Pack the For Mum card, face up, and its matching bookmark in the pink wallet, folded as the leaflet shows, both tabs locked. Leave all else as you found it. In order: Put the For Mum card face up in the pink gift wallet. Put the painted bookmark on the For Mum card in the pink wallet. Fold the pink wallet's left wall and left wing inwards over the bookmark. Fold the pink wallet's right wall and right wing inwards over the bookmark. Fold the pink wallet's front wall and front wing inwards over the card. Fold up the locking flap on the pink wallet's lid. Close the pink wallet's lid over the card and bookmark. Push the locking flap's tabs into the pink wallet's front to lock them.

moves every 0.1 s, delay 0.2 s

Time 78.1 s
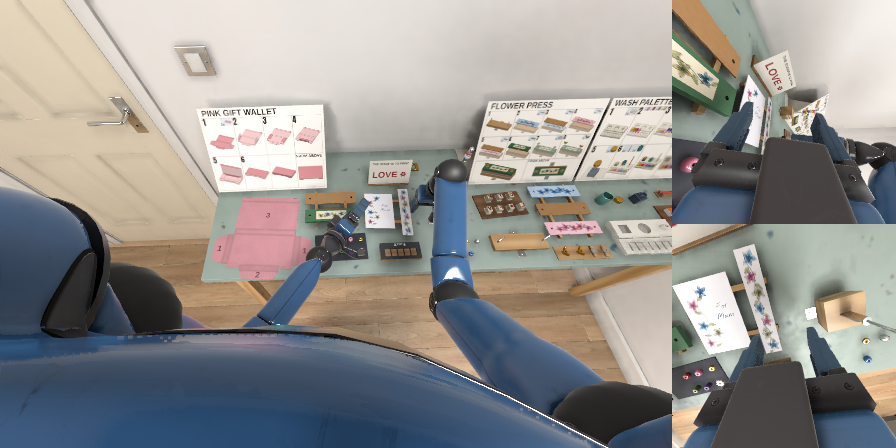C561 R571689367501599516600500494060e559640279 L519683366552515584535406495084e445652253 E513561

R492504513501498500500 L517506496491487493500
R492504514501498500497 L517506497490486493500
R493504513 L517507497488485493500
R493503512500499501500 L517507496487485494497
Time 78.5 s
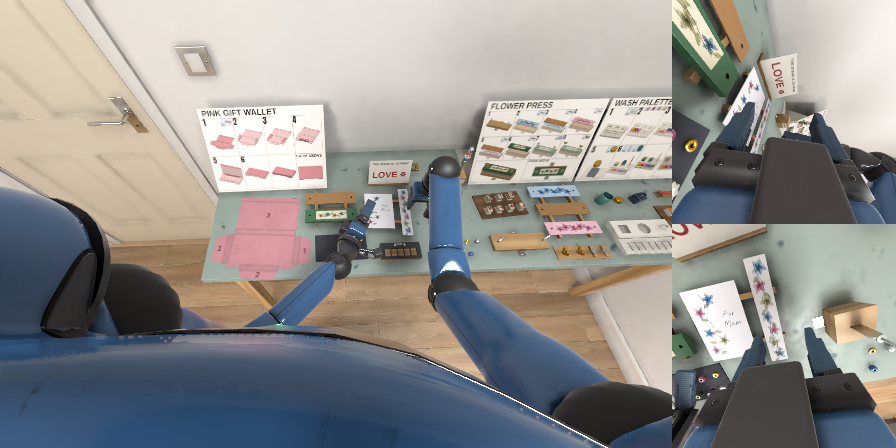C561 R568691373501599517600500496054e559637283 L526686364537521591524404513080e448653258 E513561

R495502509 L517507495486485495507
R498501505 L516509495484484497500
L516509495482484498500
L515508494482485499500
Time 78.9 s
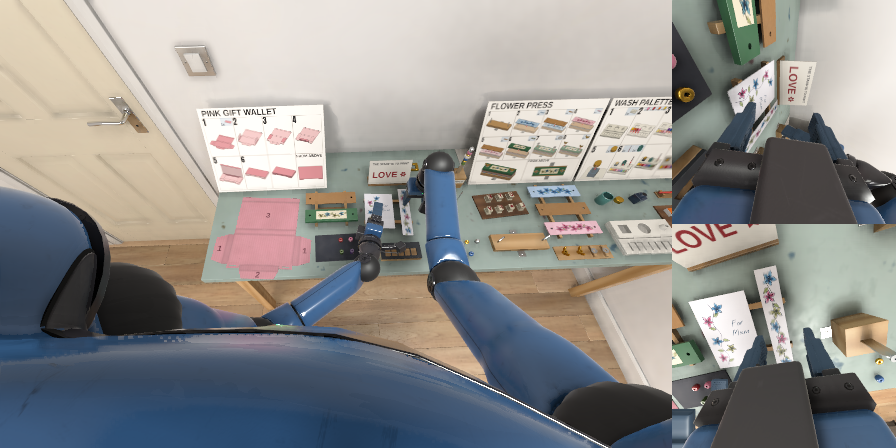C561 R566693377500599517600500497054e558634287 L534690362514542590509409541077e459652265 E513561

L511505495486489500500
L506502497492494500503
hold
L499500500499499500496
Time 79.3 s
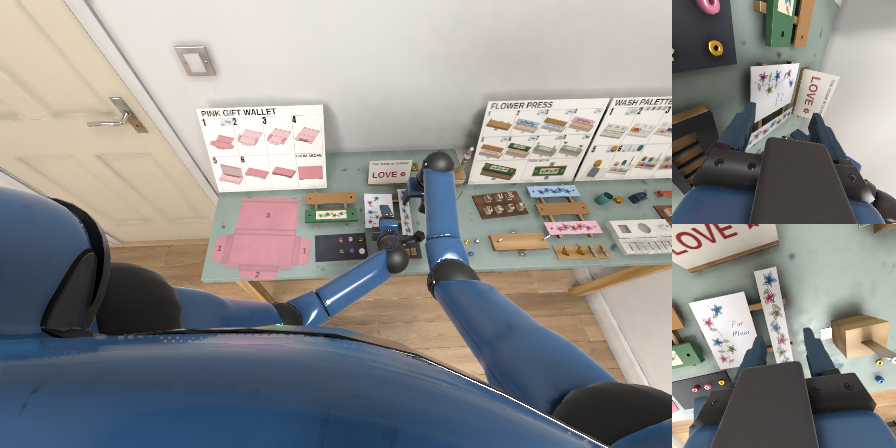C561 R566693377500599517600501497054e558634287 L538692360502557582502418557080e469649270 E513561

hold
hold
L501500500500500500506
R500500500
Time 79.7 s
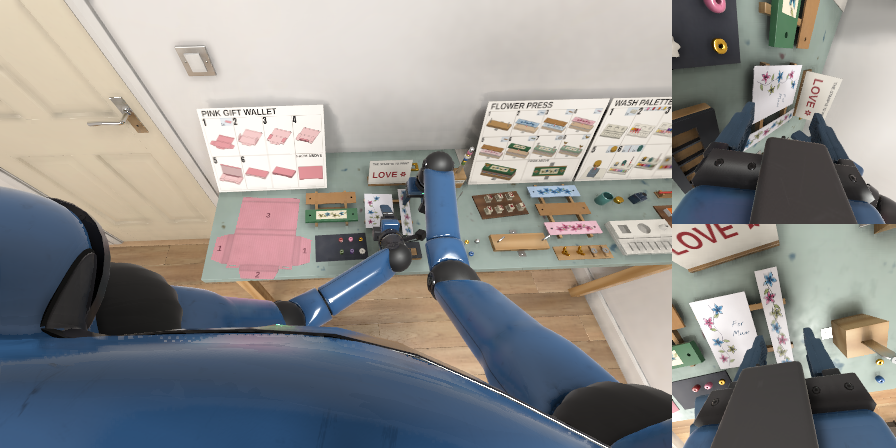C561 R566692377500599517600500497054e558634287 L538692360502558582501418558076e470649271 E513561

L500499500
hold
hold
hold
L500501500
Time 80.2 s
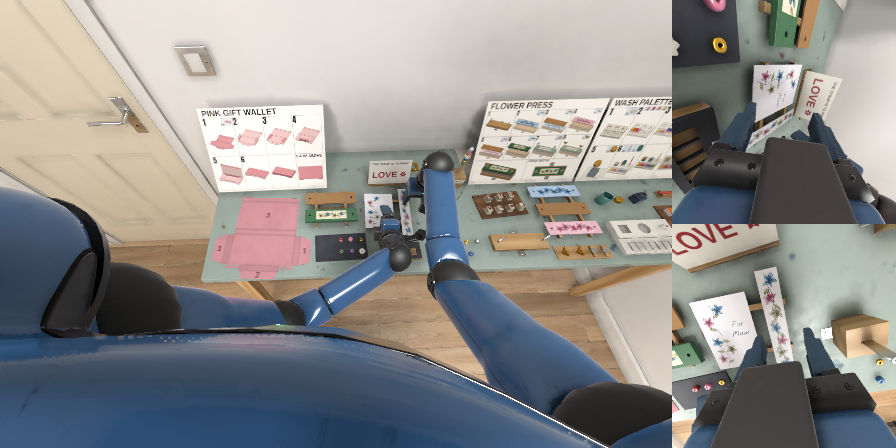C561 R566693377500599517600500497054e558634287 L538692360502558582501418558076e470649271 E513561

L500508501
L500516503
L500518505
L500516506
L500512506
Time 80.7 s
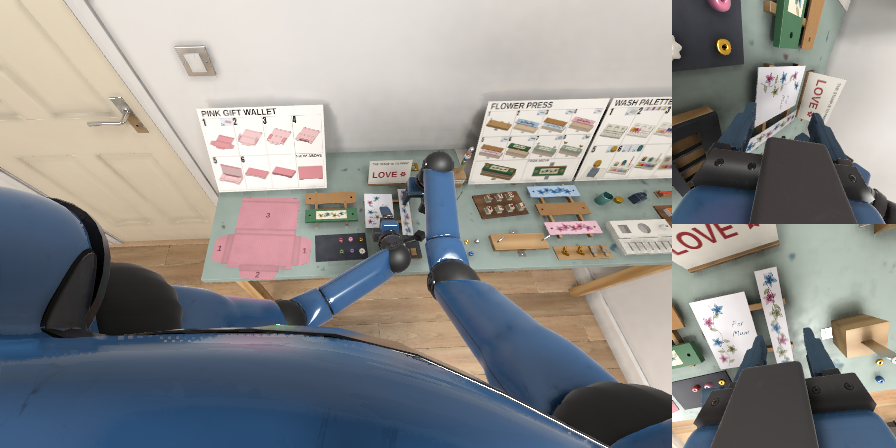C561 R566693377500599517600500497054e558634287 L538698362502558582501418558076e471649272 E513561

L500506507
L500502508
L500501508
L500500507
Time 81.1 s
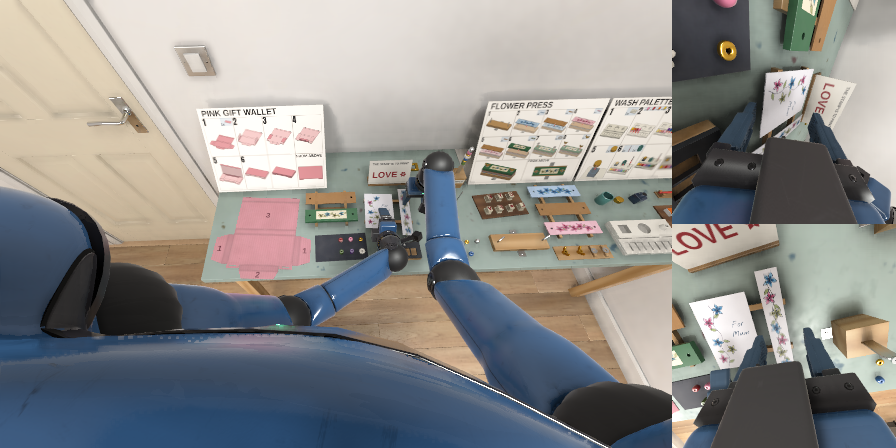C561 R566693377500599517600500497054e558634287 L538701365502558582501418558076e473648274 E513561

L500499507
hold
L500500502
hold
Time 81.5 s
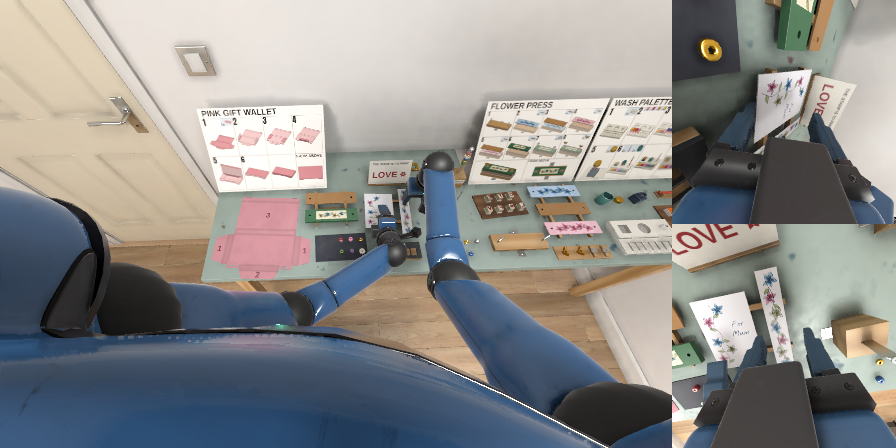C561 R566693377500599517600500497054e558634287 L539701368502558582501418558076e474647275 E513561

L500499500501500500460
L500500500501500500460
L500500499500500500460
L500499500500500500460
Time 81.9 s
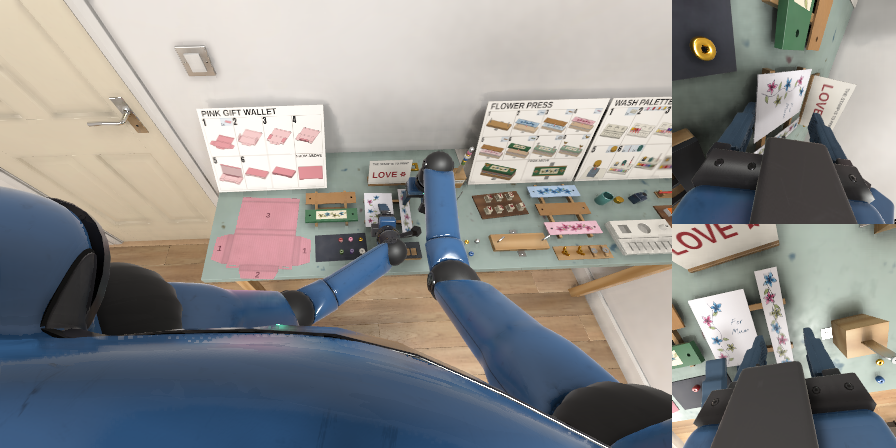C561 R566693377500599517600500497054e558634287 L539701368502557582501418557076e474647276 E513561

L500500500500500500460
L500500500500500500460
L500500500500500500466
hold
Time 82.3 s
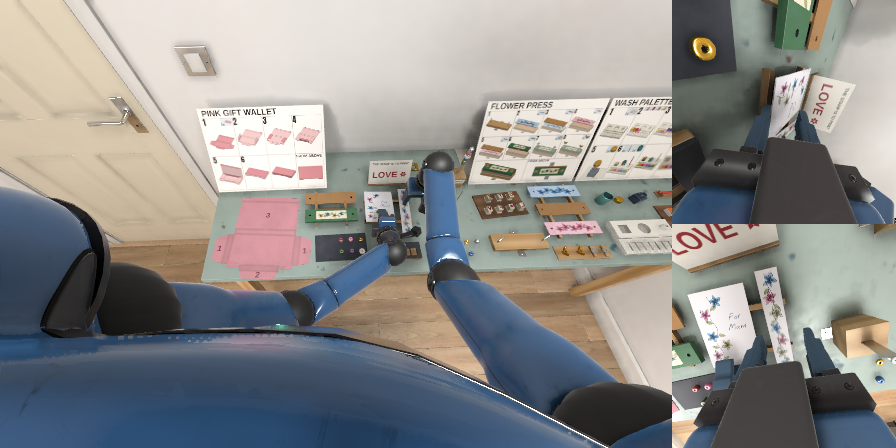C561 R566693377500599517600500497054e558634287 L539702368502557582501418557026e474647276 E513561

hold
L499500499
L499497499502500500500
L500491499508500500500
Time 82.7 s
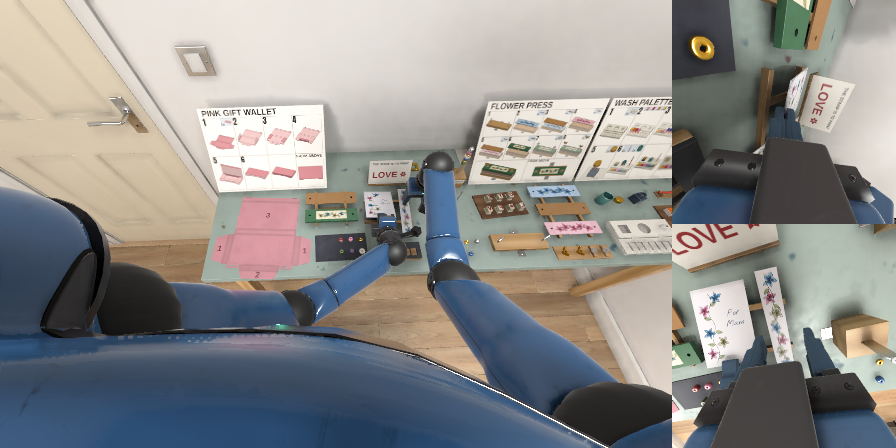C561 R566693377500599517600500497054e558634288 L539701368502557582501418557003e474647276 E513561

L500481499512500500500
L500471499514500500500
L500474500512500500500
L500487500
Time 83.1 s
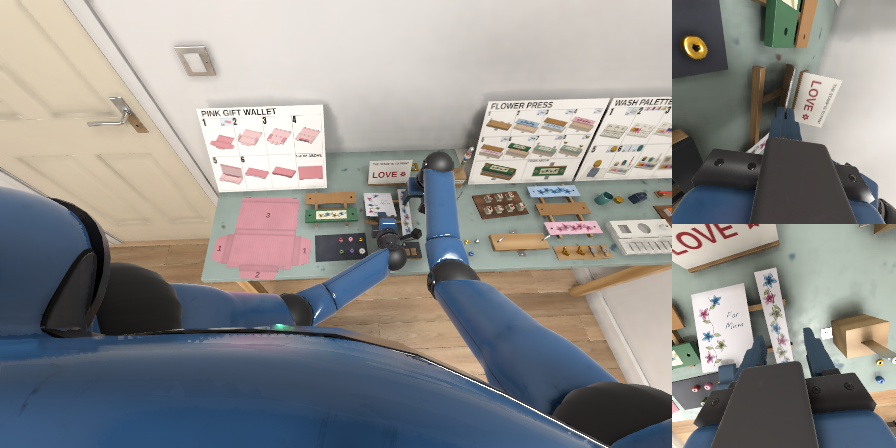C561 R566693377500599517600500497054e558634287 L539693368502542591501409542001e472648273 E513561

L500496500
hold
hold
L484498497506512497500
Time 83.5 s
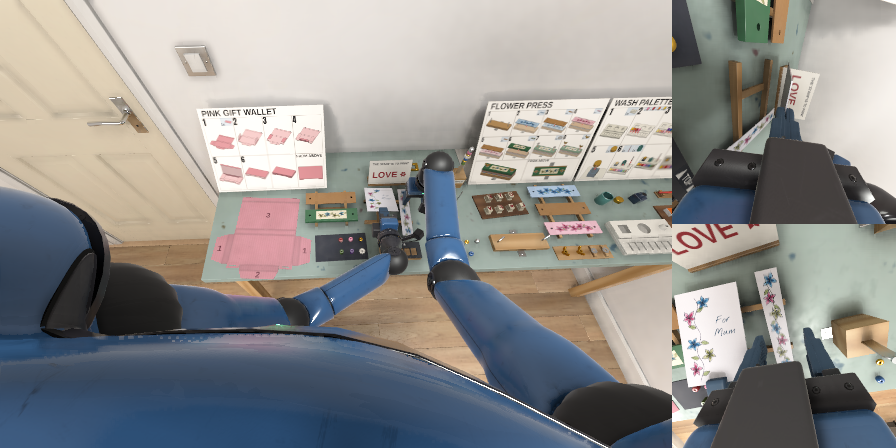C561 R566693377500599517600500497054e558634287 L538690368502538593501407538001e471648272 E513561

L467496492511524495500
L458496487510526496500
L459495486509524498500
L459497485507522500500
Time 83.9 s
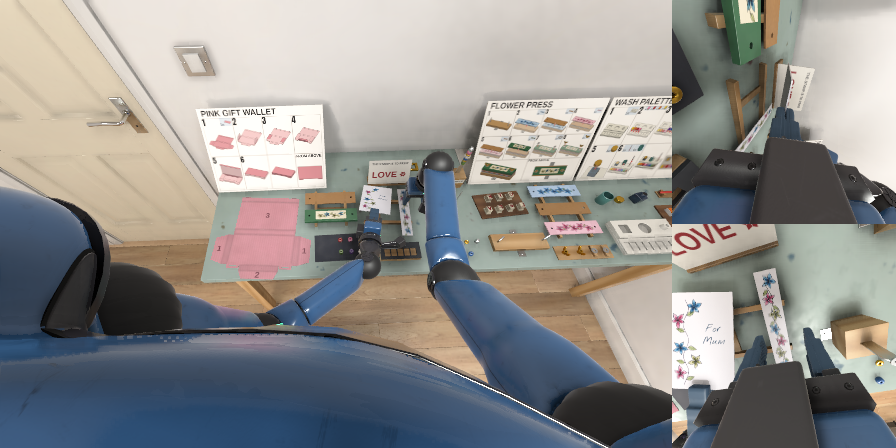C561 R566693377500599517600501497054e558634287 L527689365529527592505404527001e451653260 E513561

L461498486506519501500
L468497489505514502500
L475498492502510502500
L477497493501508502500
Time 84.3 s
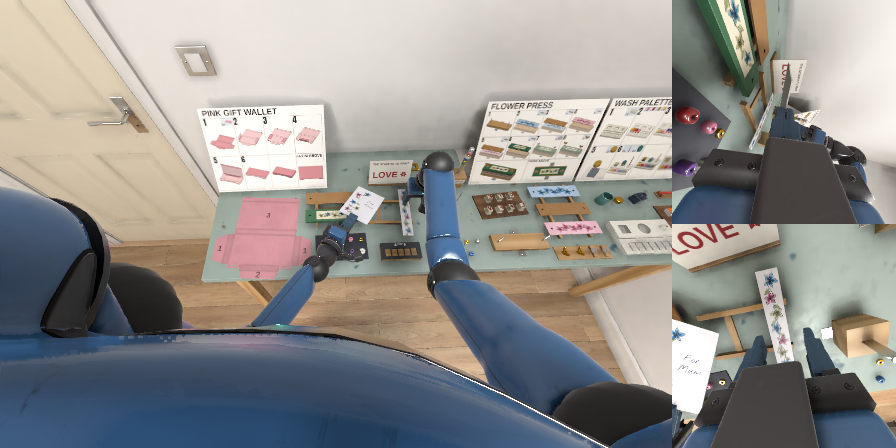C561 R566693377500599517600501497054e558634287 L510688359554519582512402515001e441652245 E513561

L474498492501508502500
L466499489500510502500
R499503500 L460499488499512503500
R496510500 L458500486499513504500
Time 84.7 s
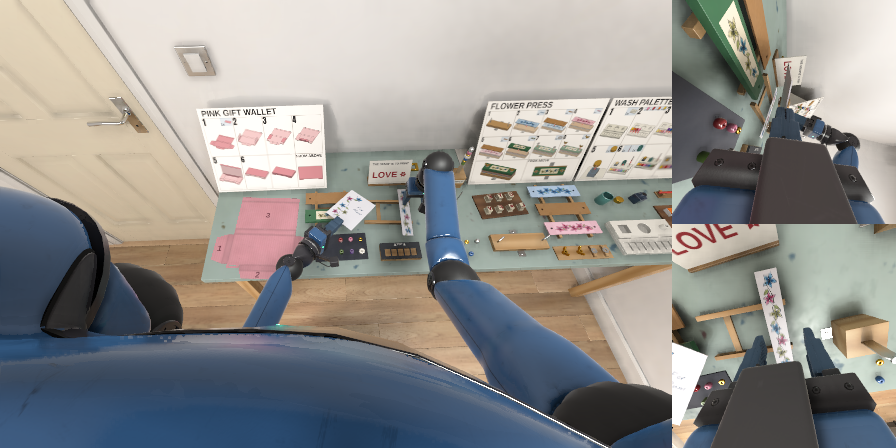C561 R566693377500599517600500497054e558634287 L498687355565521574517402513001e444650238 E513561

R493516500 L458500486498514504500
R492517500 L457500486496515505500
R493514500 L457501487494517505500
R496508500 L460502486493519505500
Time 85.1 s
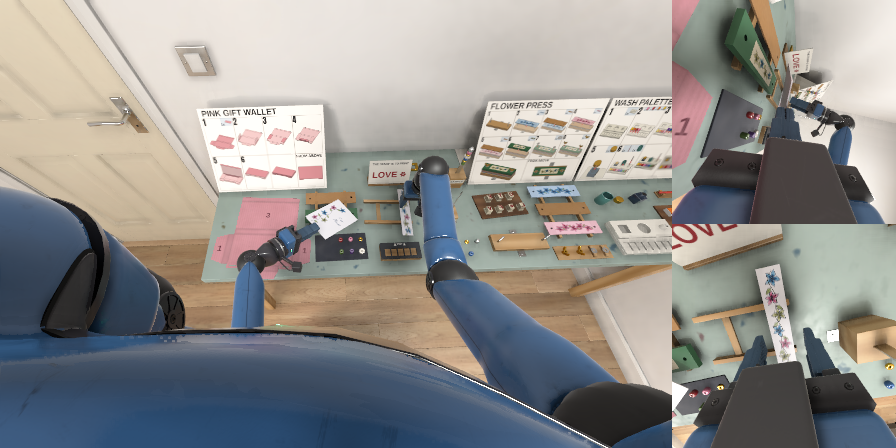C561 R564699377500599517600501497054e557634288 L478687349577528557526404512001e452651240 E513561

R498503500 L466502488493518504500
L480500493495511502500
L493499498498504501500
hold
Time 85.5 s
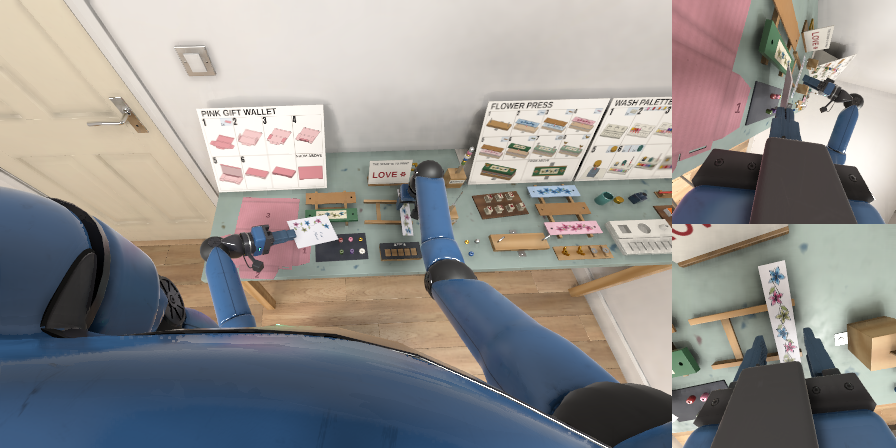C561 R563701377500599517600500497054e557634288 L464688344586537535534407514001e450653253 E513561

L501499500500501501500
hold
hold
hold
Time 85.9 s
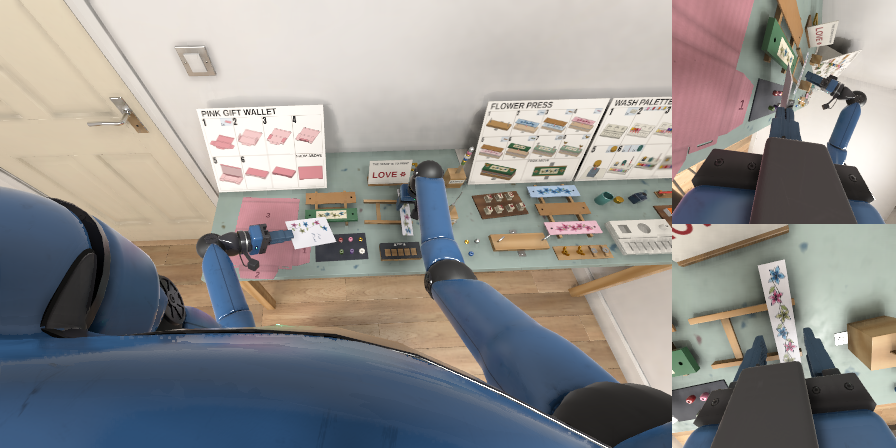C561 R562701377500599517600501497054e557634288 L464688344586538534535407514001e450653254 E513561

R500510500
R501520500
R501518500
R501512500 L500500500
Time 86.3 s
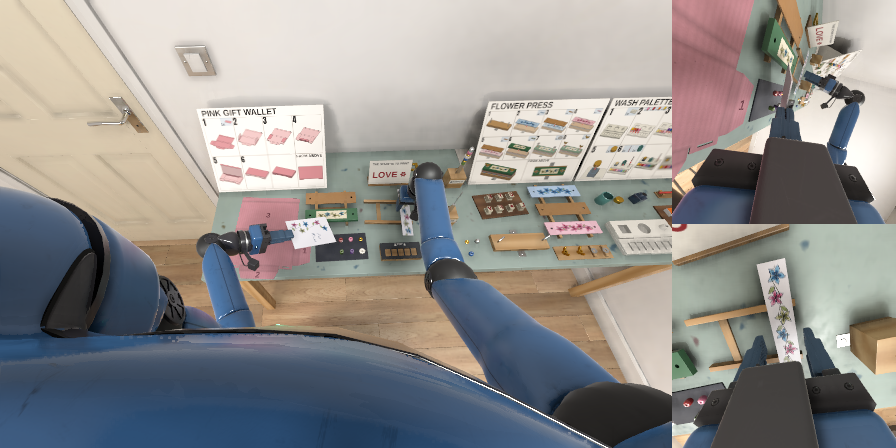C561 R563707377500599517600500497054e557633289 L464688344586538534535407513001e450653254 E513561

R500506500
hold
hold
R500500499500500500481
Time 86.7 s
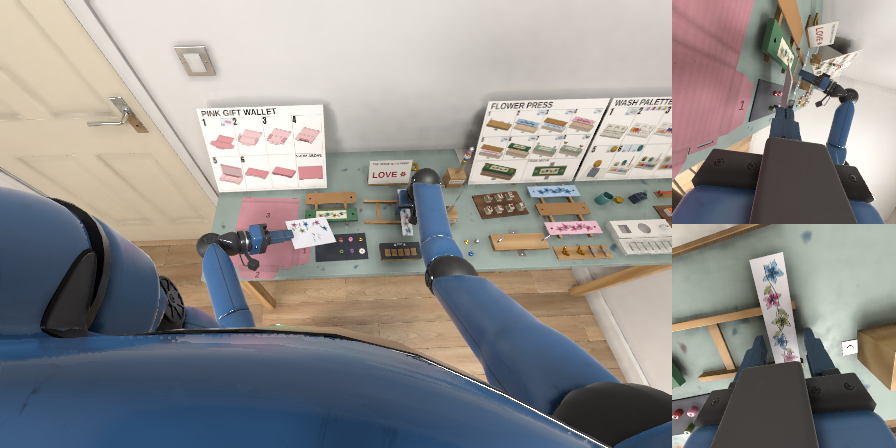C561 R563709377500599517600500497054e557632290 L464688344586538534535407513001e450653254 E513561

hold
hold
R500499500
hold
hold
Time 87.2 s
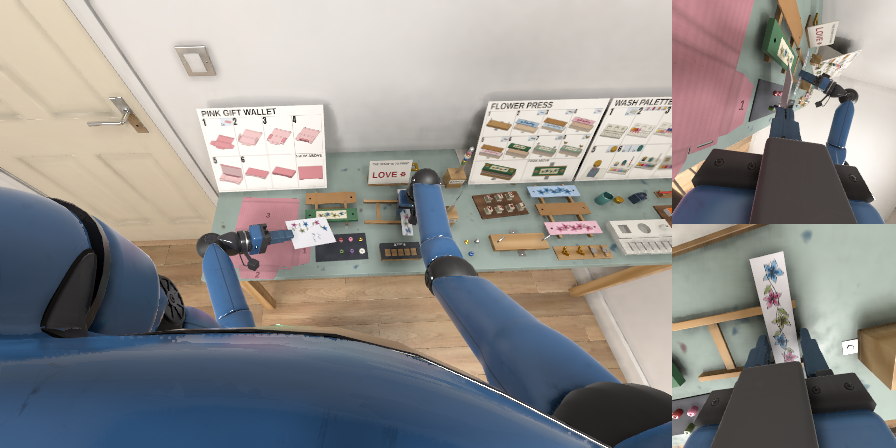C561 R563709377500599517600501497037e557632289 L464688344586538534535407513001e450653254 E513561

R500499500
R500494500
R500488500
R500480500
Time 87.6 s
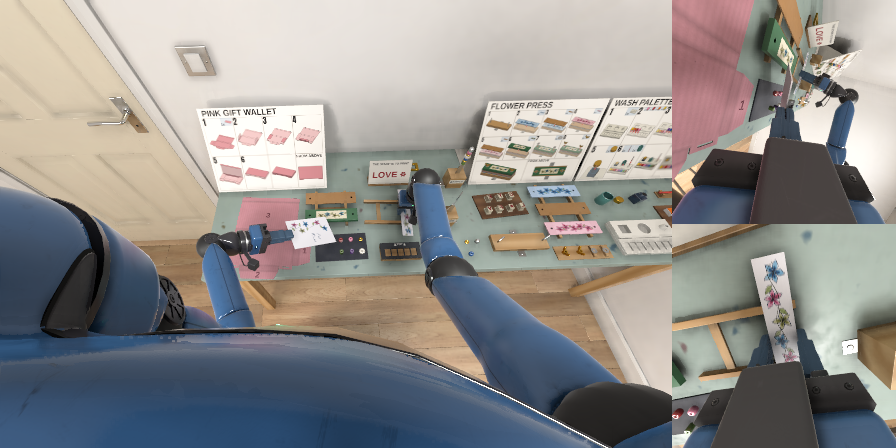C561 R563708377500599517600500497037e557633289 L464688344586538534535407513001e450653254 E513561

R500475499
R500483499
hold
hold
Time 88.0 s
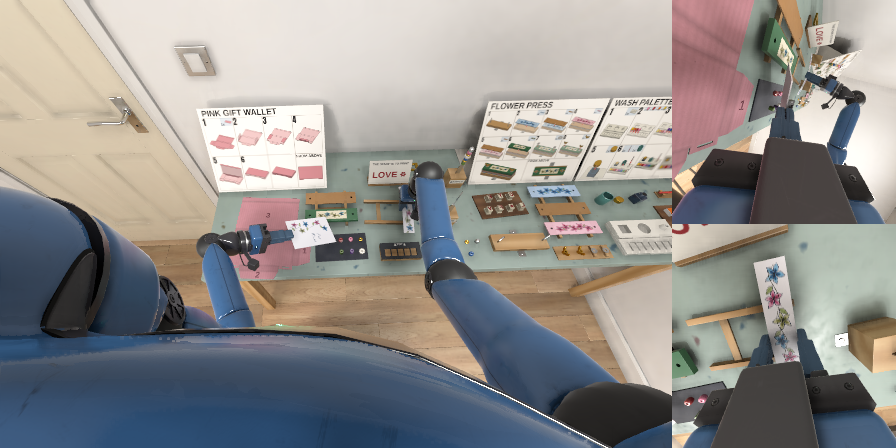C561 R563700377500599517600500497037e557634287 L464688344586538534535407513001e450653254 E513561

hold
hold
B499503498
B496508494
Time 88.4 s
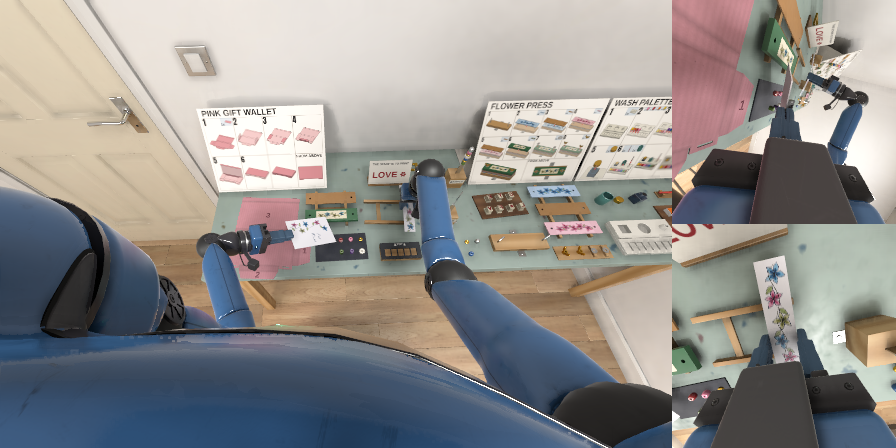C561 R563699377500599517600501497037e557634287 L464688344586538534535407513001e450653254 E513561

B493513490
L498500499500500499500 B490518487
B488523484
B485528480
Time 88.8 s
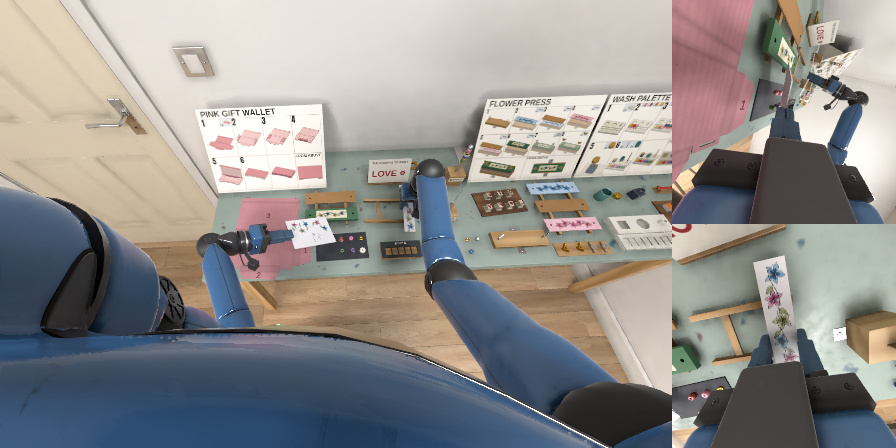C561 R562700377500599517600501497037e555634287 L463688344586538534535407514001e448653254 E513561

B483533477
B482536475
B481539473
B479542470
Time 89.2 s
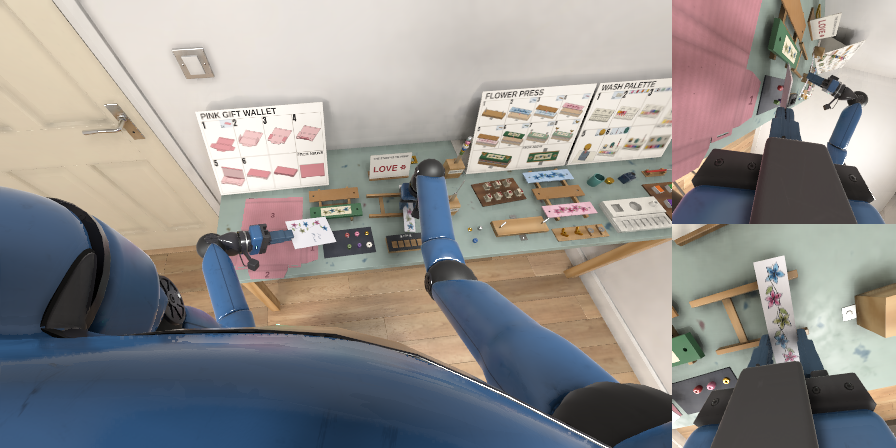C561 R563699377500599517600501497037e555634286 L464688344586537534535407514001e447653254 E513561

B478544469
B477545468
B477545468
B478545468
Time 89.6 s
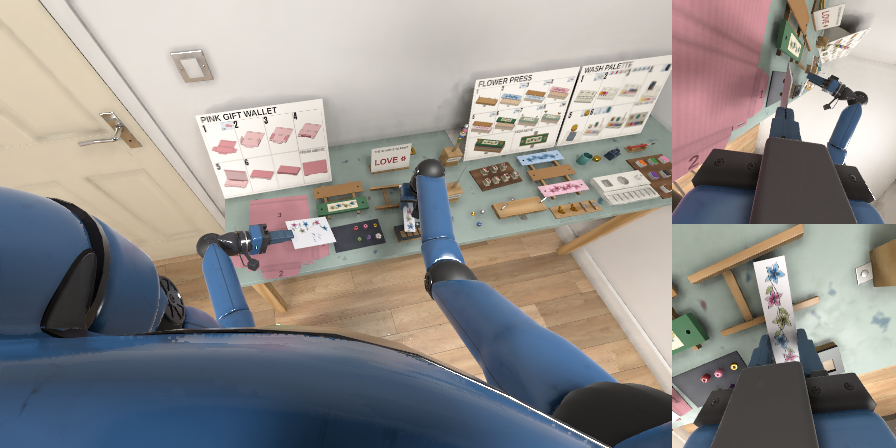C561 R563699377500599517600501497037e555634286 L464688344586537534535407514001e447653254 E513561

B478544469
B478543469
B479541471
B481538473
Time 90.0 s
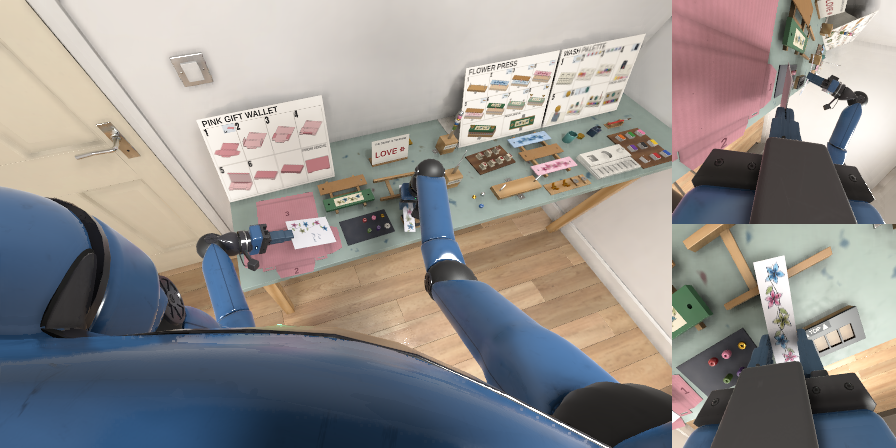C561 R563699377500599517600500497037e557634287 L464688344586537534535407514001e450653254 E513561

B483535475
B484532478
B486527481
B489522484
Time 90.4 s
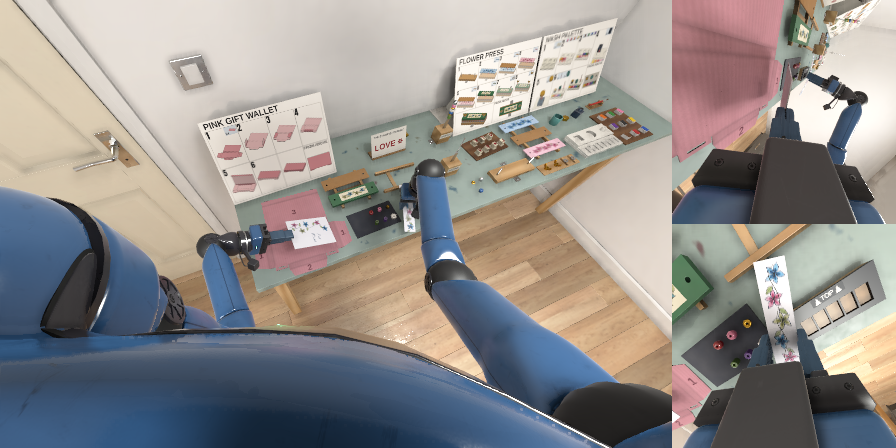C561 R563699377500599517600500497037e556634287 L464688344587537534535407513001e449653255 E513561

B491517488
B493512492
B497506495
hold
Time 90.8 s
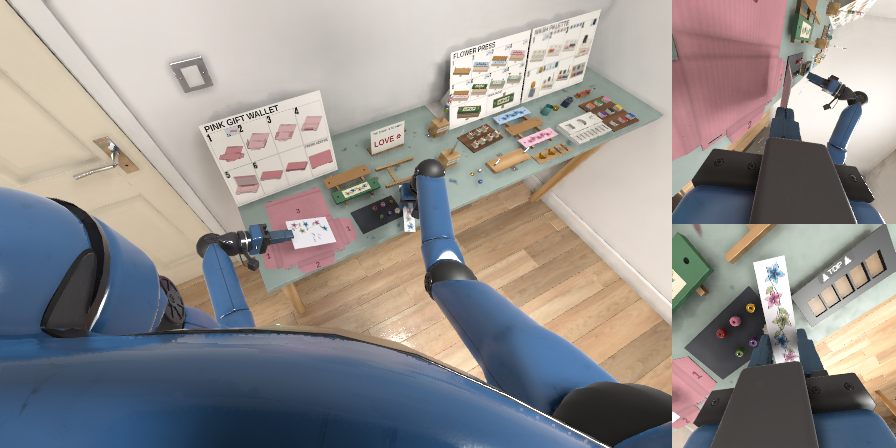C561 R563699377500599517600500497037e557634287 L464688344587537534535407514001e450653254 E513561

hold
hold
hold
L499499499
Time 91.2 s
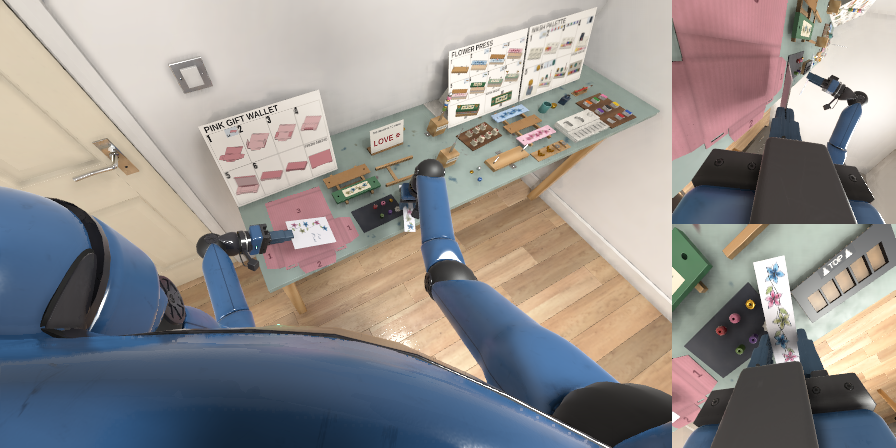C561 R563699377500599517600501497037e557634287 L464688344586537534535407514001e449653254 E513561

hold
hold
hold
hold
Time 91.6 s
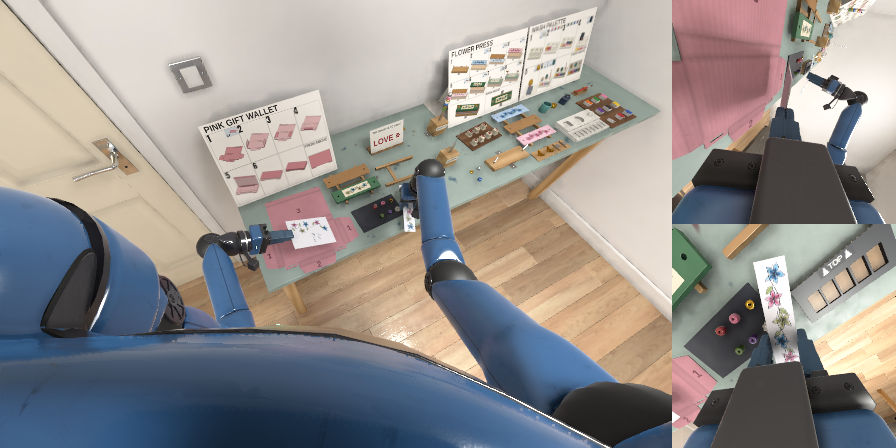C561 R563699377500599517600500497037e557634288 L464688344586537534535407513001e450653254 E513561

L498512499
L496523498
L497521498
L499515499500500500514
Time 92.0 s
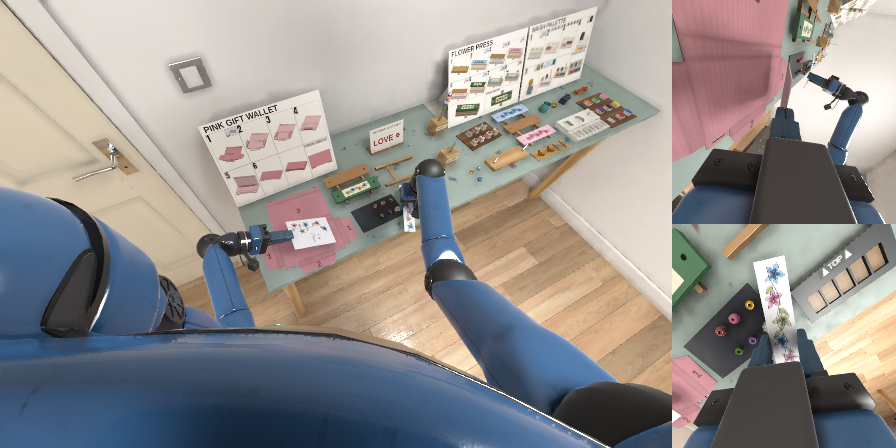C561 R563699377500599517600501497037e557634288 L463693343587537534535407514001e449653255 E513561

L500508500500500501509
L500502500499500503521
L500503499497500507500
L499508499495500511527
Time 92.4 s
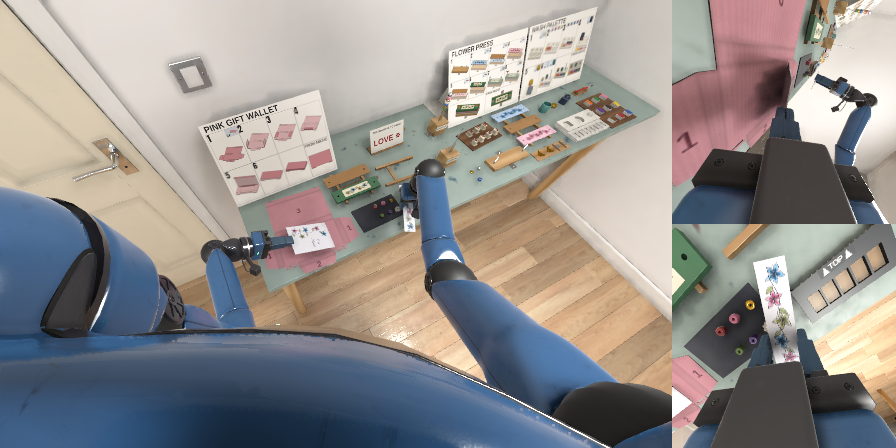C561 R563699377500599517600500497037e557634287 L463698343586538533535408514001e449653256 E513561

L499511499495500514500
L500513500494500515500
L500514500494500516500
R497500499500498500500 L498514500494500515500
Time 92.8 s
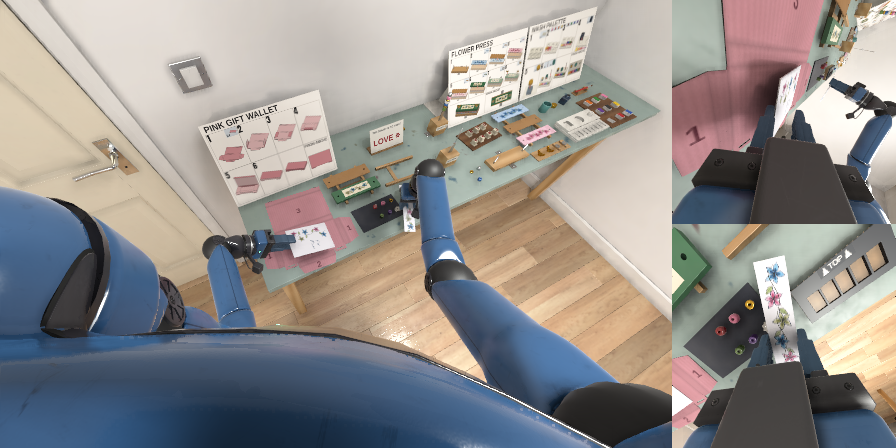C561 R563699377500599517600500497037e557634288 L463702343578555530551416520027e450653254 E513561

R484499495502489499500 L497508499496500509500
R469498490504480499500 L496502498
R462498488504476499500 L492500496
R461497488503475498500 L488498494500499500507
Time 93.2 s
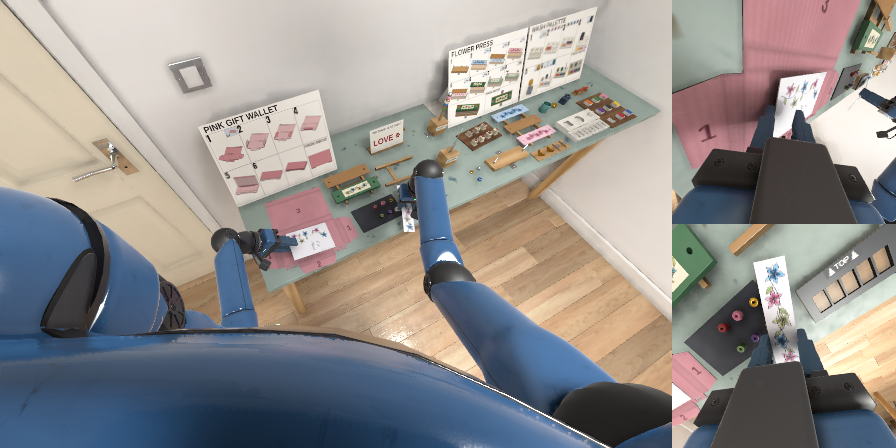C561 R558699375499598519600500509037e554637283 L462706343567570526565428525027e449653253 E513561

R461498488503475498500 L486489494500500502500
R461499488502476499500 L485481494500502505500
R461500487501475499500 L486481495506508511500
R461500487501475498500 L488486496512516517500
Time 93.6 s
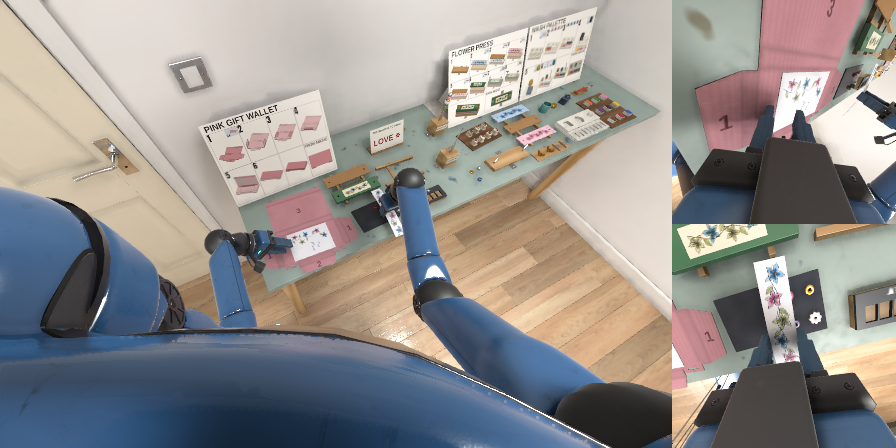C561 R540698370493597522589496546037e549641277 L456703341565571526567430525034e450653253 E513561

R461501486501475498500 L488493496512521519500
R461501487501475499500 L488500495510521518500
R461502487500475499500 L488503495508521517500
R462502487500475498500 L488503495507522517500
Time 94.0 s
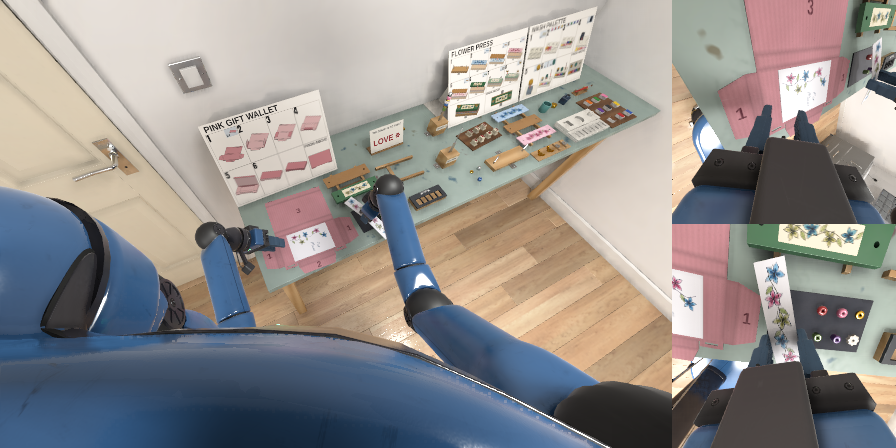C561 R520698364487597520561492579037e544642274 L450698338550583523586450492034e451652251 E513561

R462501487500474499500 L487503496505523517500
R462501487499474499500 L487503495504523516500
R462500487499475499500 L488503495503522515500
R462500486499475499500 L488503495502523515504
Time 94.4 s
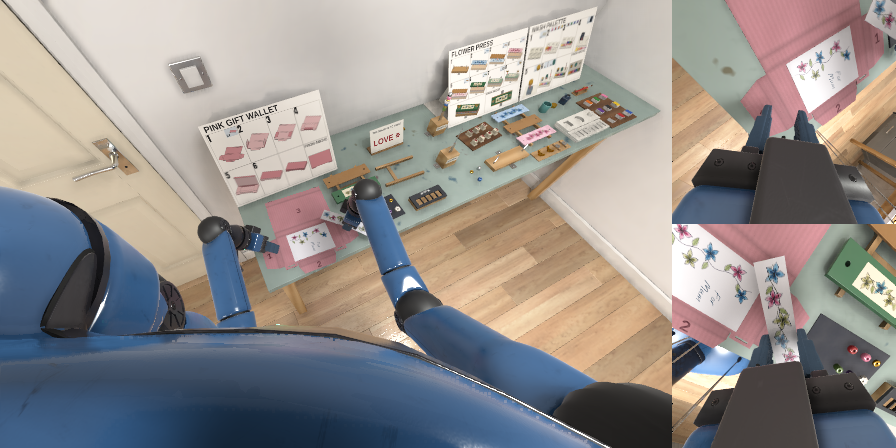C561 R505699359483598514530491595037e539641275 L445700337536592516588472461034e450652252 E513561

R463500485498475499500 L487502495501523514500
R463500485497475499500 L487502494499523514500
R465501486496476498500 L487502495498524513497
R469501487495479498500 L488502495498524512500
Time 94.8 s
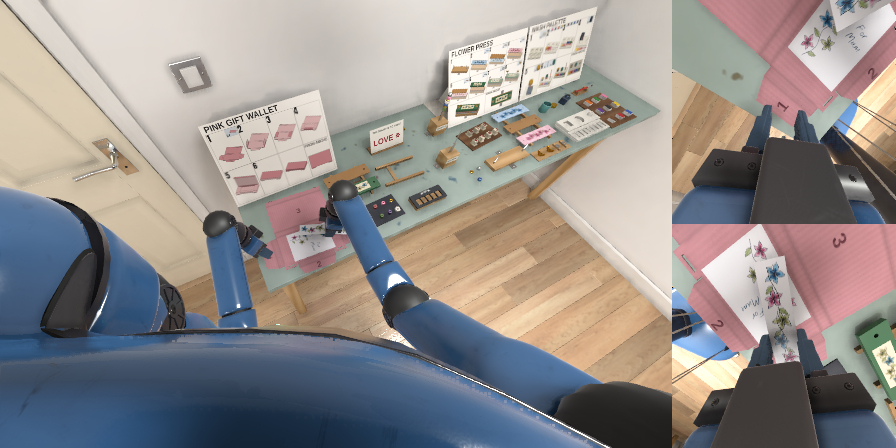C561 R486700352482598503486494599037e531637278 L438701334517598508569493428038e449653253 E513561

R479500492496486499500 L488501495497522512500
R491500497498494500500 L489500495496520511500
L493499497497513507500
L498499499499505503500
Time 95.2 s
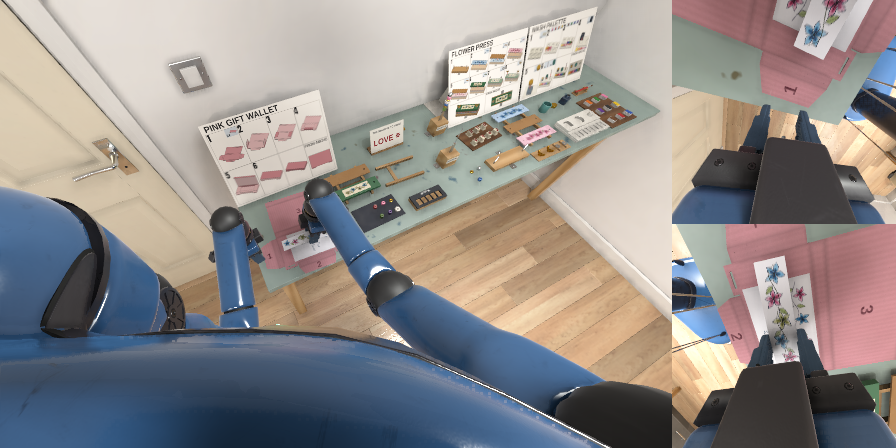C561 R477700348484599494464500593037e525632283 L434702332503600501544500410035e449653254 E513561

hold
hold
hold
R499512500
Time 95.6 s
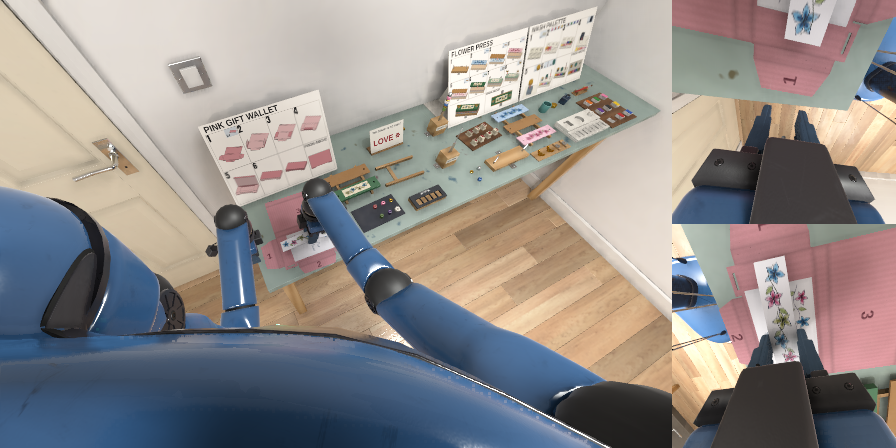C561 R477700348484598494464500593037e525632283 L432701332498600499537500407035e449653254 E513561

R500523501500499500500
R500522501
R500515501500500500511
R500507500
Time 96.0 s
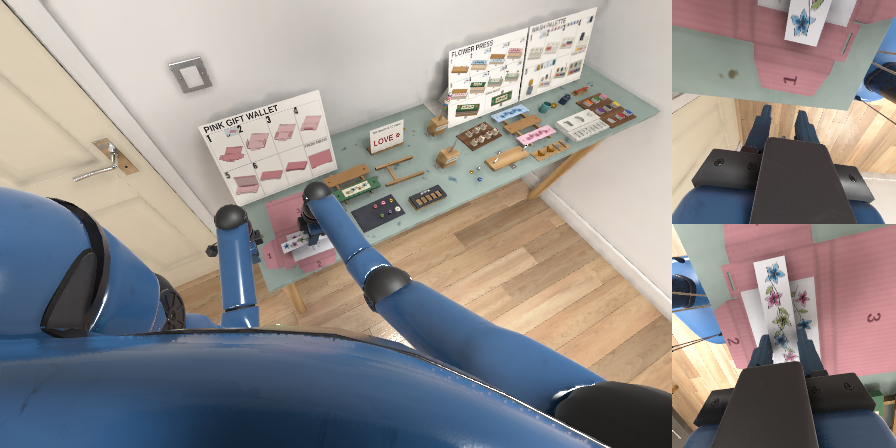C561 R477708349484598493463500593037e524630285 L432701332498600499537500407035e449653254 E513561

hold
hold
hold
hold
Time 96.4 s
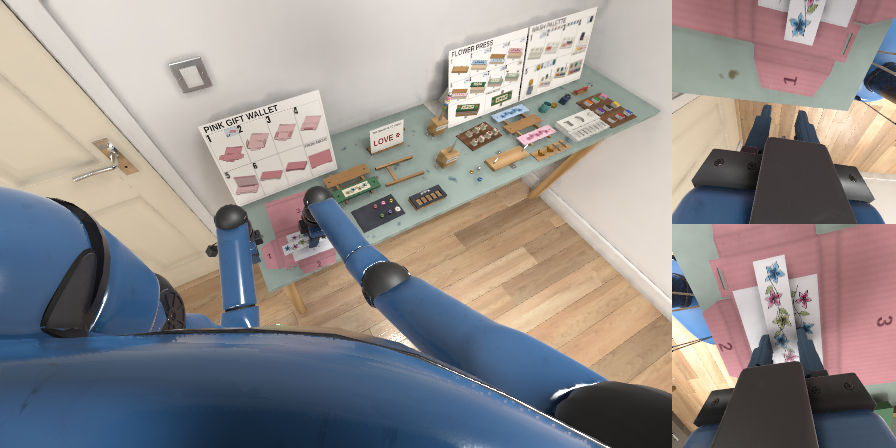C561 R477709349484598493463500593048e523630285 L432701332498600499537500407035e449653254 E513561

R501498500
R504488502
R509478504501502500494
R514481507503512497500 L500499499500501500500
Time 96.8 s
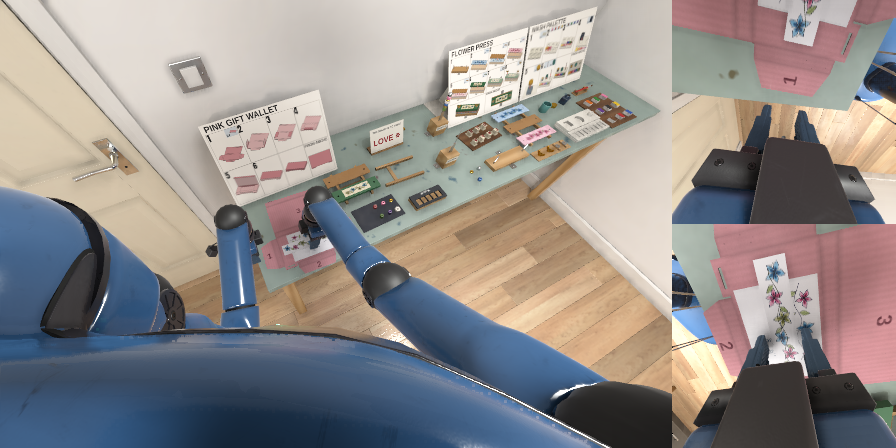C561 R477707349484598493463500593048e524630284 L432702332498600499537500407035e449653254 E513561

R519491508505522494487
R523496510507527493500
R525499512507529493486
R525500512507529493500
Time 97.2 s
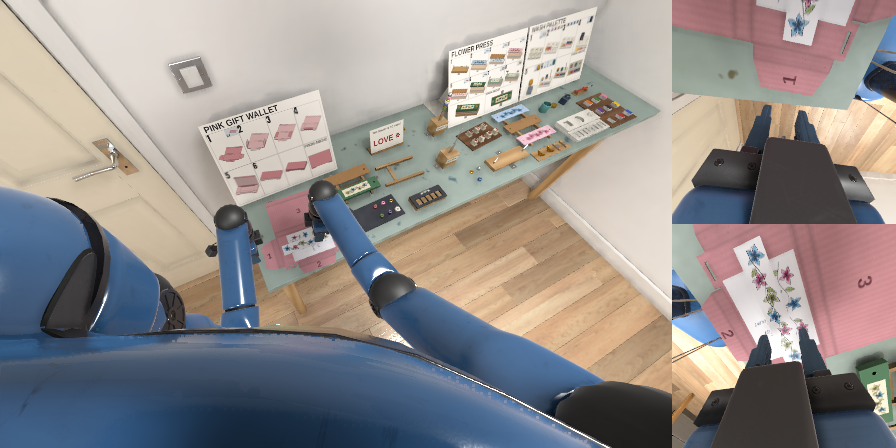C561 R485702353491599505491494599035e528635280 L432701331498600499536500407035e449653254 E513561

R525500512507529493493
R525500511508529493500
R526499511508529493494 L500500500
R526499510507529493500
